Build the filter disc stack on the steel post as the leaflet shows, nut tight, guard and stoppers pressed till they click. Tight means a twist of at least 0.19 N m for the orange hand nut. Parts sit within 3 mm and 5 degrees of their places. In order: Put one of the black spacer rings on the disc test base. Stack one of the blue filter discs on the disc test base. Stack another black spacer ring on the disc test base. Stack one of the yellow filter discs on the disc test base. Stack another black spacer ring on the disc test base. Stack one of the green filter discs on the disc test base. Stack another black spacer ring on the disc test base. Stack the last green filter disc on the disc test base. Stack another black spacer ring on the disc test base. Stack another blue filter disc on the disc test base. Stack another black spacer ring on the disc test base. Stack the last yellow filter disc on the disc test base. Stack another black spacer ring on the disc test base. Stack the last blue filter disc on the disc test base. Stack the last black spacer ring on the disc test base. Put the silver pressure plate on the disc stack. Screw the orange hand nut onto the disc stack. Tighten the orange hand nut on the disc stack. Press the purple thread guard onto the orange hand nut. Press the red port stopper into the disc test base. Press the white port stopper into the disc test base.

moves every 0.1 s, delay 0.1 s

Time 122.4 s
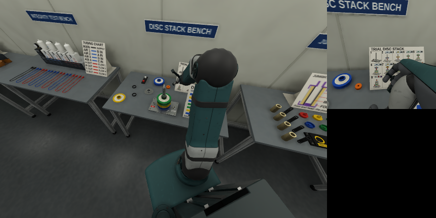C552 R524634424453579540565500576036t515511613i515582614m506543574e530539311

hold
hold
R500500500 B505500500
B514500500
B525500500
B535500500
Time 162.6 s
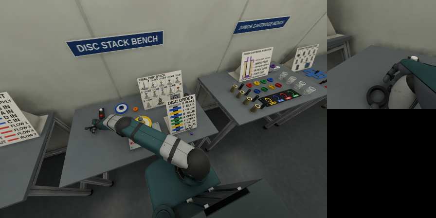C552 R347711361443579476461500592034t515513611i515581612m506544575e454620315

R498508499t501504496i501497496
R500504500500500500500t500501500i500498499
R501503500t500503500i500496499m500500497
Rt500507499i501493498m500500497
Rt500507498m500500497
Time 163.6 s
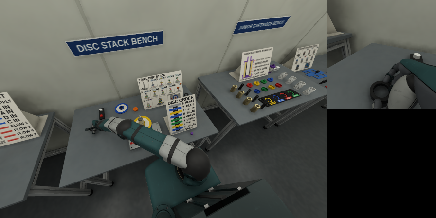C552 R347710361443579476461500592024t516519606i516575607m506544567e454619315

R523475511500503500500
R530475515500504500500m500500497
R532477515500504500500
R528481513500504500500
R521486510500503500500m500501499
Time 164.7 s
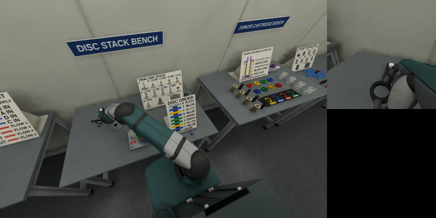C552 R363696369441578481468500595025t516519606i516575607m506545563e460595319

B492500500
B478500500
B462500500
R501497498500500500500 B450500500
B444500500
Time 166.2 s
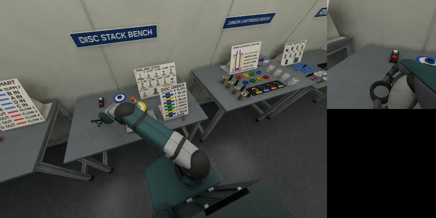C552 R363696369441579481469500595025t516519606i516575607m506545563e459595319

R502498501
R514489502500501500500
R528479505500503500500
R538471507500504500500
R543468507500505500500
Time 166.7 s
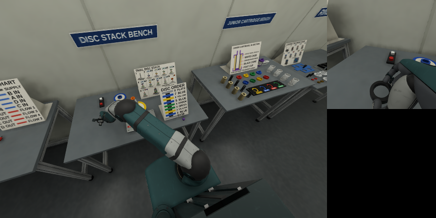C552 R371690371441579482471500596025t516519606i516575607m506545563e464584320

R544466506500505500500
R543465507500505499500
R543464507499505499500
R543464506499505499500
R542463505500505500500
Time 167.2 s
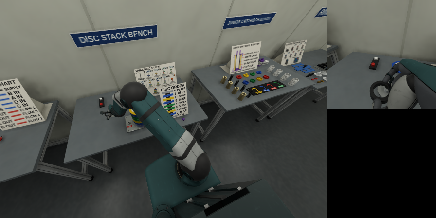C552 R394672374439578488480500598025t516519606i516575607m506545563e478563318

R541462504500505500500
R541462504499505499500
R541461504499506499500
R541461504500506500500
R542462505500506500500
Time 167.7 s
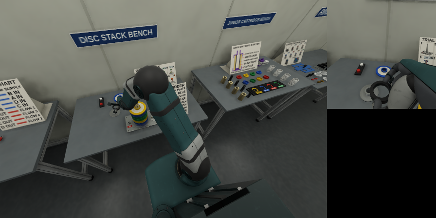C552 R415652377438578494490500600025t516519606i516575607m506545563e496546309

R543464505500507499500t502507499
R544466507500507499500
R547476509500508499500
R549489511500509500500
R540508510499508500500
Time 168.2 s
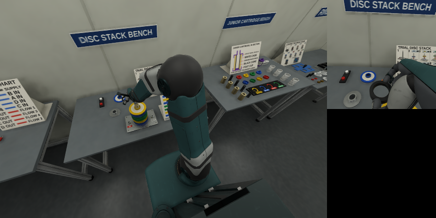C552 R438637380438579502503500600025t517519607i516575607m506545563e511536299

R527523507499505500500
R513530504500503499500
R505529502
R502523501
R501521501
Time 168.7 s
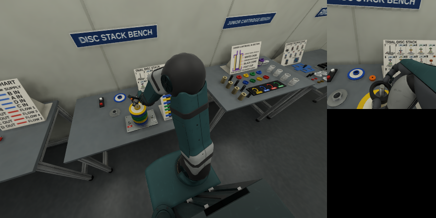C552 R447648382439579506510500599025t517519607i516575607m506545563e509540306

R501524501
R500529501
R500527500
R500521500
R501511500
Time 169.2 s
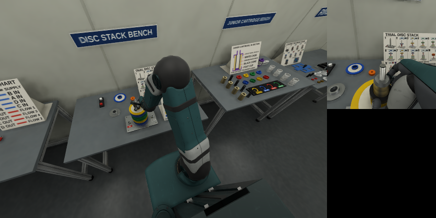C552 R447661383439579506510500599025t517519607i516575607m506545563e503546315

R501504500
hold
hold
R500499500t500505499i501494498
R499498500t500502500i500498500
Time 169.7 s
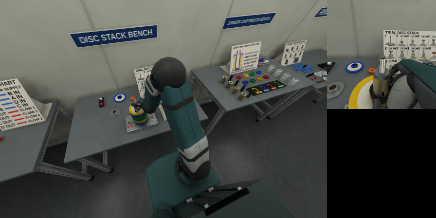C552 R447663383439579506510500599025t517519607i516574607m506545563e503546316

R499497500500500500500t500499500i500501500
R501494500t500497501i500503500
R508484499500501500500t499495504i499505503
R516474498500503500500t497493506i499506506m500499505
R519465497500504501500t498495504m500499506
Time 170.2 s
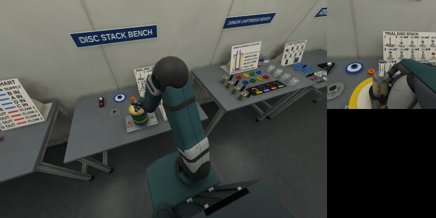C552 R449658382439579507511500599032t517515609i516579610m506545563e507542311

R515460498m500500506
R502457501m500500506
R486460505499498500500m500500505
R469474512499496500500m500500504
R459491517499495499500m500500502
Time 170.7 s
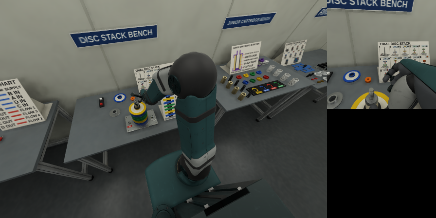C552 R450638384438578508513500599037t515511612i515583614m506544573e513536300

R457509522499495499500
R460520525500496500500
R463525527501497501500
R465526527501498501500
R471524524501498500500
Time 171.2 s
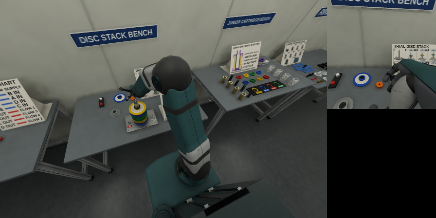C552 R429645396439579502505501600037t515511612i515583614m506544574e500547315

R478519519
R488510511501499501500
R496504504
hold
hold
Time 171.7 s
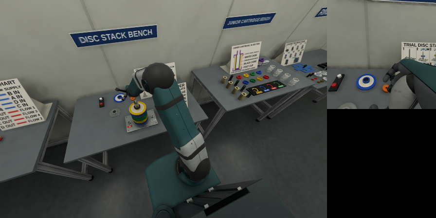C552 R421651402438579502503500600037t515511612i515583614m506544574e495553320

R501500500500500500500
hold
B504500500
B515500500
B530500500
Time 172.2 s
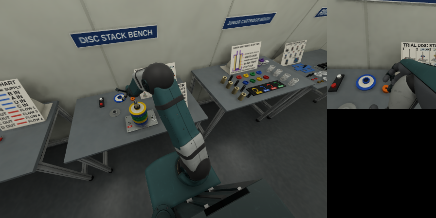C552 R421651402438579502504500600037t515511612i515583614m506544574e495553320

B544500500
R499502503 B553500500
B558500501
B555500501
B547500501
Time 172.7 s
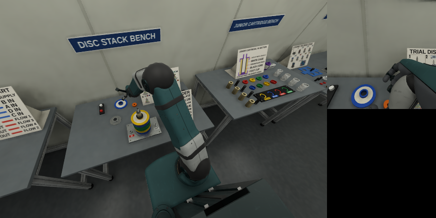C552 R421651402438579502504500600037t515511612i515583614m506544574e495553320

B534500500
B519500500
hold
hold
hold
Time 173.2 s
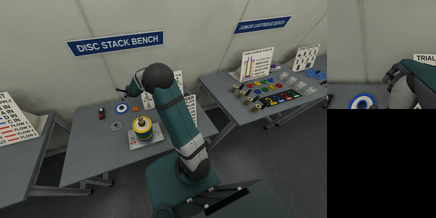C552 R421651402438579502504500600037t515511612i515583614m506544574e495553320

hold
R499503502
R495513504
R490525508t500501500i500499500
R486536513500499500500t500501499i500499499
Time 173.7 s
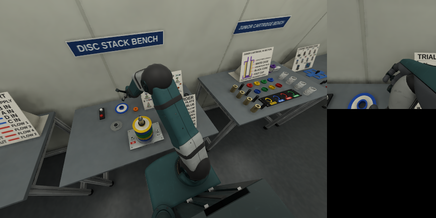C552 R419656404438579502503500600036t515511612i515582614m506544574e492556324

R484541515t500501500i500499500
R484543515t500500499i500500499
R484543515i500500499
R484543515
R484543515501499500500
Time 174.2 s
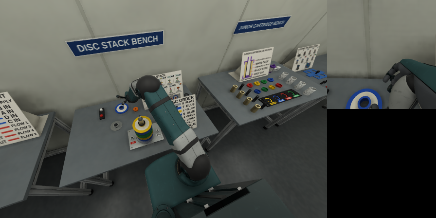C552 R410679411438579501502501600035t515512611i515582612m506544574e483576334

R484543515
R485541515
R488535513
R491527510
R495515506
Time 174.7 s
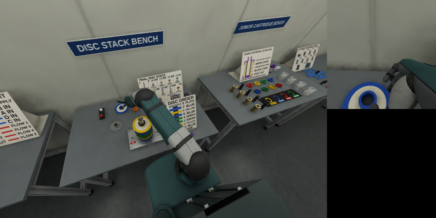C552 R403698418439579500501500600035t515512611i515582612m506544574e477597340

R499505503
R501500501500500500500
hold
hold
R490510500500499500500
R482520500500498500500
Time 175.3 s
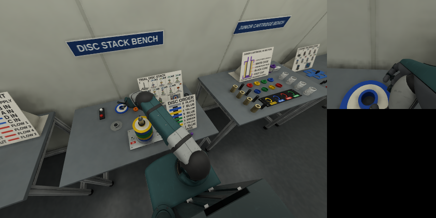C552 R402700419439579500501500600035t515512611i515582612m506544574e476601340

R481527499500498500500
R486523499t500502498i500498498
R493514500501499501500t500504500i500496500
R498507500t501504496i501496496
R501503500t500505500i501495499m500500499
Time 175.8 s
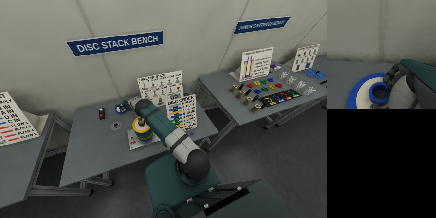C552 R395710418438579498498500600032t515514610i515580611m506544574e474613340

R501504500t500511498i501490497m500500497
Rt501515496i502486494m500500497
Rt501498497i500503498m500500502
Rt500498499i501496498
Rt500506499i502488496m500500501
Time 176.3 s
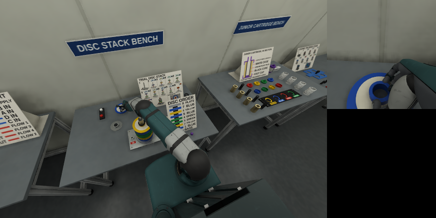C552 R395710419438579499498499600026t516518607i516575608m506544571e474614340

Rt500515498i503481493m500500497
Rt501519496i503482492
R500500499t501520494i503481492m500500497
R501489498t501520493m500500497
R503475497m500500497
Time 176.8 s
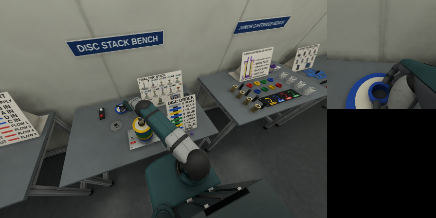C552 R395710418438579499498500600025t516518608i517571607m506544568e474612340

R511461494500501500500m500500497
R518455489
R522452486t501518494m500501498
R522451485499501500500
R522450485499501500500
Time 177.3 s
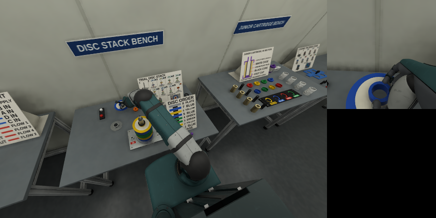C552 R403689414438579500499499600025t516518608i517572608m506544564e479585336

R522451485499501499500
R523450485500501499500
R523450485500501500500
R522451485499502500500
R521452485
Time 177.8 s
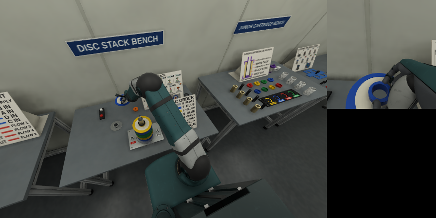C552 R415664407438578502502499600025t516518608i517572608m506545564e490561326

R519457487t501517494i503481492m500500499
R515467490500501499500
R508481495
hold
hold
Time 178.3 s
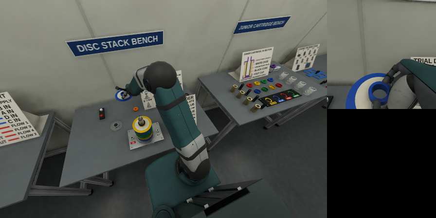C552 R423647402438579503504500600025t516518608i517572608m506545563e497550318

R500500500
R500499499500500500500 B499500500
B492500500
B478500501
B462500501
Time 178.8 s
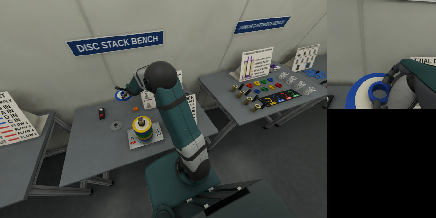C552 R423647401438579502504500600025t516518608i517572608m506545563e497550317

B450500501
B444500501
R501500500 B443500501
B449500501
B459500500
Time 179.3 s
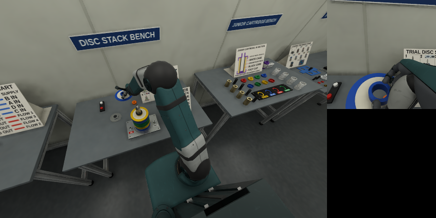C552 R422647401438579502504500600025t516518608i517572608m506545563e498550316

B473500500
hold
hold
hold
hold
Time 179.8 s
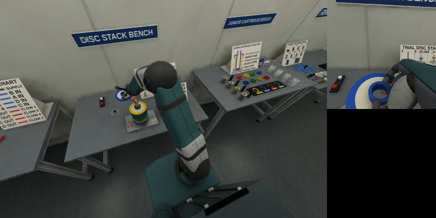C552 R423647402438579503504500600025t516518608i517572608m506545563e497550318

hold
hold
hold
hold
R502497499
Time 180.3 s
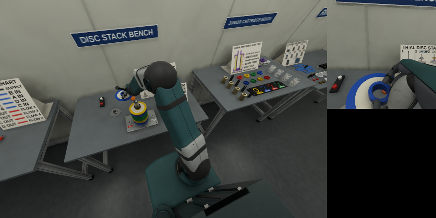C552 R423647401438579502504500600025t516518608i517572608m506545563e497550318

R509484496500501500500
R517470492
R527464484500502500500
R533468477500503500500
R538480471
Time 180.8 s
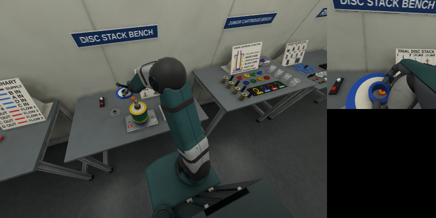C552 R431635397438578504506500600025t516518608i517572608m506545563e506541308

R539494468499503499500
R535510472499503500500
R528522479
R516530489500501499500
R505532496
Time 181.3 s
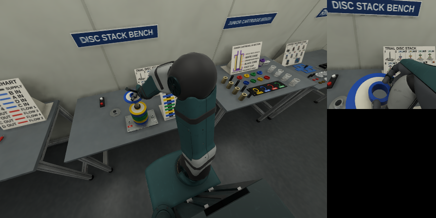C552 R447636385438578507511500599025t516518608i517572608m506545563e514536299

R500527499
R500522500
R501522500
R501524500
R500523500
